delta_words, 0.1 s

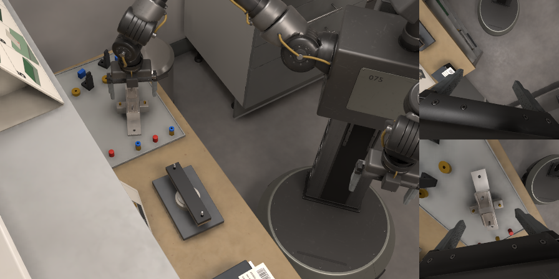R -153 1405 1137, 1 100 0, 99 -1 12, 110. L 435 1160 680, 0 100 0, 97 0 -25, 110. Base. Camera 1502, 4 82 57, 100 -5 0

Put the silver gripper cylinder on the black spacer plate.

R left 5 up 1 away 7 tipaway 0 L right 0 B500500500
